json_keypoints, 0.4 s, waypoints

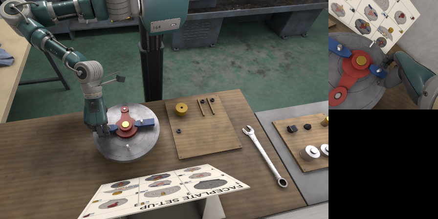R 431 -324 99, 1 -2 -100, 99 -14 2, 40, tips 15 19 125, 24 74 125, 6 74 125, -10 40 66, -22 40 58. Base. Camera 840 -230 734, -55 19 -82, 30 95 2
{"arm": {"points": [429.1, -322.4, 218.6, 400.9, -320.3, 98.2, 460.4, -328.4, 99.1], "thumb": [14.9, 18.9, 124.5], "index": [23.7, 73.9, 125.3], "middle": [6.4, 74.1, 125.3], "ring": [-9.6, 40.1, 65.5], "little": [-21.8, 40.0, 58.3]}, "base": [0.0, 0.0, 0.000]}

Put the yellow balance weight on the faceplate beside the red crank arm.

{"arm": {"points": [423.6, -294.4, 348.0, 395.8, -292.0, 227.5, 454.8, -300.6, 228.5], "thumb": [15.1, 18.6, 124.5], "index": [23.7, 73.6, 125.3], "middle": [6.3, 74.2, 125.2], "ring": [-9.6, 40.1, 65.7], "little": [-20.8, 39.0, 59.3]}, "base": [0.0, 0.1, 0.000]}
